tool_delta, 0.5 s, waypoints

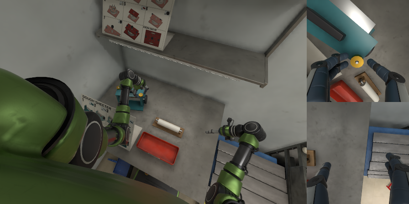R 426 805 261, 8 98 16, 96 -3 -27, 126, tips 0 -75 146, 12 74 147, -12 74 147. L -96 784 574, 0 100 0, 90 0 43, 44, tips 0 31 145, 12 -30 146, -12 -30 146. Base. Head 26 57. Camera 1808, 0 84 54, 100 0 0

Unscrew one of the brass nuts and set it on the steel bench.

R500500500 L500499500499500581501t500500500i500500500m500500500 B500500500 E499500
